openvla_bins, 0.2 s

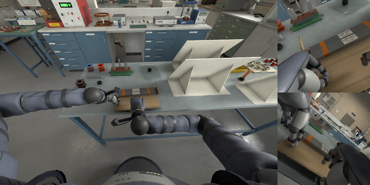R -27 85 580, -4 29 96, -8 -96 28, 19, tips 15 23 125, 15 69 125, 7 44 74, -10 40 66, -21 39 60. L -131 69 605, 31 68 67, 9 68 -73, 0, tips 13 -41 122, 18 -51 125, 7 -44 65, -10 -42 58, -21 -41 53. Base. Head 0 49. Camera 518, 0 -66 -75

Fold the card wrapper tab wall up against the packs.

128 128 128 128 128 128 9 128 128 128 128 128 128 128 128 128 128 128 128 128 128 128 128 129 129 128 128 128 0 130 115 121 131 141 120 128 127 127 128 127 127 128 127 127 128 128 128 128 128
